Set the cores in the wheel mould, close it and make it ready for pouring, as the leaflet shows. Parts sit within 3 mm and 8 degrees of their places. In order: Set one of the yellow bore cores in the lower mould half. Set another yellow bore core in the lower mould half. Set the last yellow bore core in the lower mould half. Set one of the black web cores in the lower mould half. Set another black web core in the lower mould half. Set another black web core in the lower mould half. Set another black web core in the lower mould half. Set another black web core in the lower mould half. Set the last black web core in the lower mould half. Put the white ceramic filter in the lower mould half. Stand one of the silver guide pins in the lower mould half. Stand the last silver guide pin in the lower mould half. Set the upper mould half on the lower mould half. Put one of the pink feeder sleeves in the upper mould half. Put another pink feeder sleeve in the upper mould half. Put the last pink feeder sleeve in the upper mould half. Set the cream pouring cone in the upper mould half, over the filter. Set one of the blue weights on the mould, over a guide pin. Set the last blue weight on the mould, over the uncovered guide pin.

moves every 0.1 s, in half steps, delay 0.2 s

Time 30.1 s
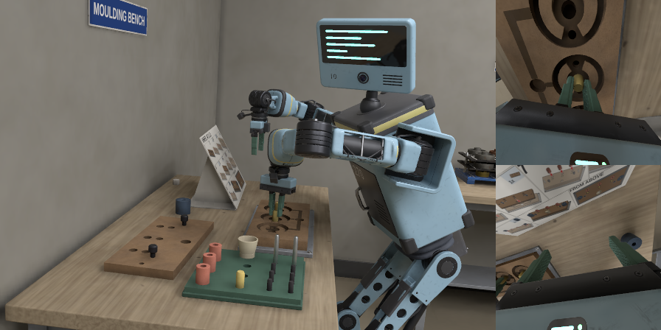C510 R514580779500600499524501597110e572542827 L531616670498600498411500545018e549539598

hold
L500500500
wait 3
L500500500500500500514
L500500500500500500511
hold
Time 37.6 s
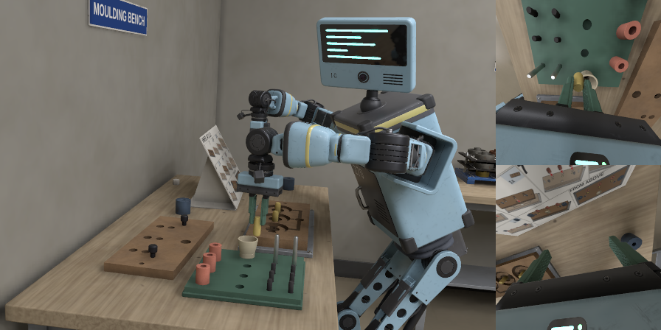C510 R514580778500600499524501597110e572542827 L515595583499600498404500529018e588538555

L523500608
L523500608
L524502607
L524504607
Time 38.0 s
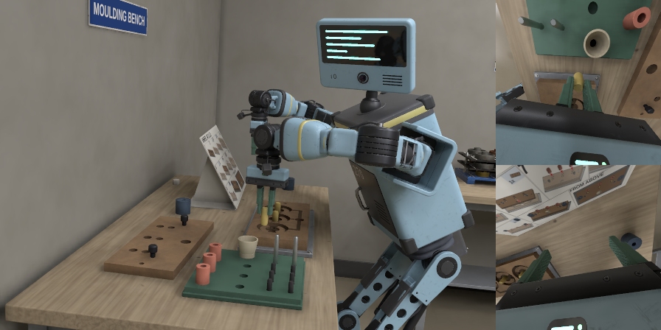C510 R514580778500600499524501597110e572542827 L520595607499600499404500529018e582536559

L524506607e453486542
L522516603502500501500e451488548
L520530596e449500549
L515548567e459516537
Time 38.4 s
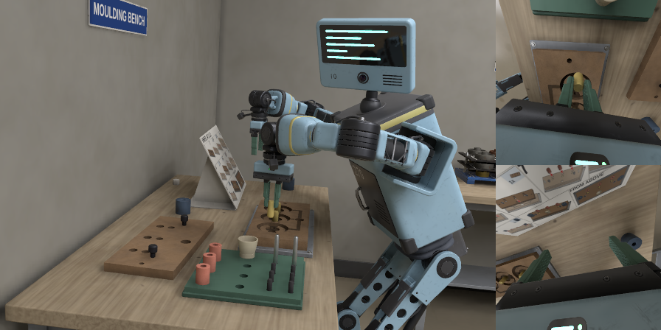C510 R514580778500600499524501597110e572542827 L526596630499600499404500529018e572533567

L506556538e473520522
L502550514
L500534503
L500514500
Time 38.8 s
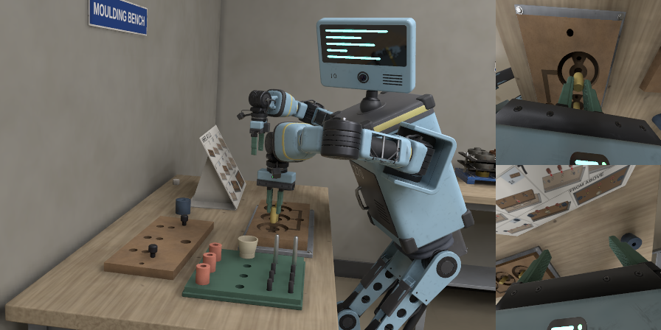C510 R514581778500600499524501597110e572542827 L528607643499600499404499529018e564535575

hold
hold
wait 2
L498502499
L498506499
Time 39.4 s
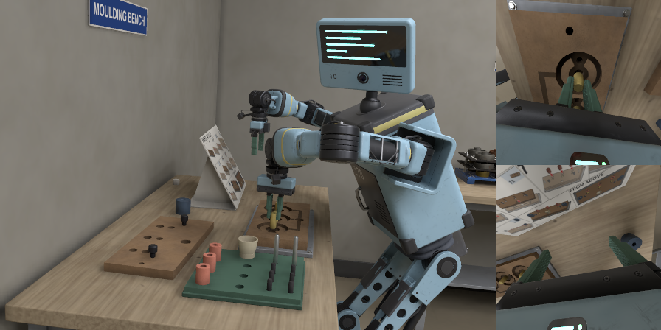C510 R514580778500600499524501597110e572542827 L528610643499600500404499529018e563538575

L498510499
L500510500
L499510502
L499512502
